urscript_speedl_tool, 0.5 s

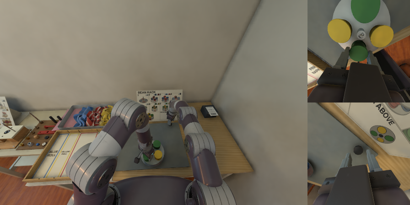R 154 797 587, 0 100 0, 60 0 80, 48. L -45 755 281, 0 100 0, 74 0 -67, 55. Base. Camera 864, 0 69 72, 100 0 0

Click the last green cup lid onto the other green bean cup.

speedl(in_tool([0.000, -0.001, -0.001, 0.00, 0.00, 0.00]), a=5) # right
rq_move(126) # right
speedl(in_tool([0.000, 0.002, 0.003, 0.00, 0.00, 0.00]), a=5) # left
rq_move(134) # left
set_base([0.000, 0.000, 0.000])
